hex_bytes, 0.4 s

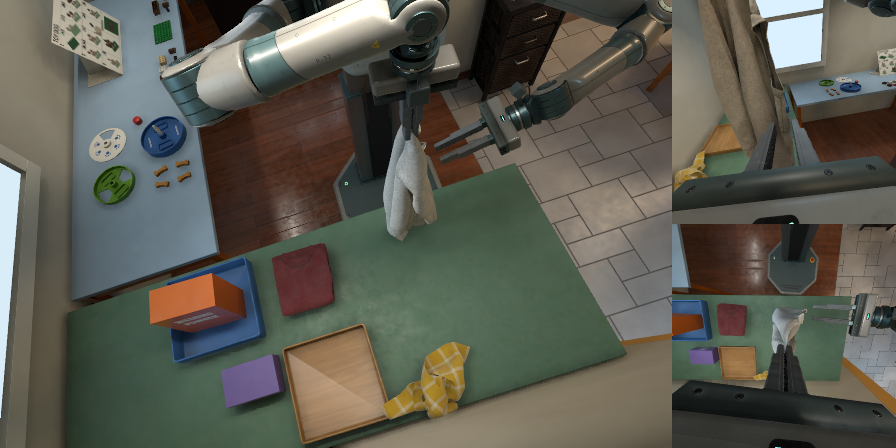R 46 594 426, 0 100 0, 99 0 15, 3. L 137 822 516, -92 34 -22, -23 0 97, 29. Base. Camera 1244, -15 91 38, 99 16 0

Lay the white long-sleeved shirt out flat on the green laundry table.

800800800800800800FFF8C180F8A78097FE7FCC65800800800
